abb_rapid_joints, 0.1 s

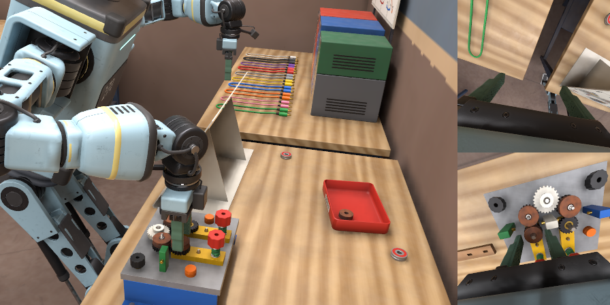R joints 87 91 -76 124 84 -80 -138, 344 -440 115, 0 0 -100, 15 99 0, 44. L joints 114 75 -86 117 -87 95 -137, 411 381 208, 0 0 -100, 0 -100 0, 110. Torso joints 445. Base. Camera 420 -1144 654, 1 89 -45, 100 2 6
T_ROB_R: MoveAbsJ [87.2,91.0,-76.3,124.4,84.1,-80.3,-137.5], vmax, fine, tool0;
T_ROB_R: g_MoveTo 43.7;
T_ROB_L: MoveAbsJ [114.4,75.1,-86.1,117.5,-86.6,95.1,-137.4], vmax, fine, tool0;
T_ROB_L: g_MoveTo 110.0;
Set_torso [444.6];
Set_base [0.0,0.0,0.0];

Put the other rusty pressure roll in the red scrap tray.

T_ROB_R: MoveAbsJ [86.4,90.8,-76.8,124.2,83.3,-79.3,-137.4], vmax, fine, tool0;
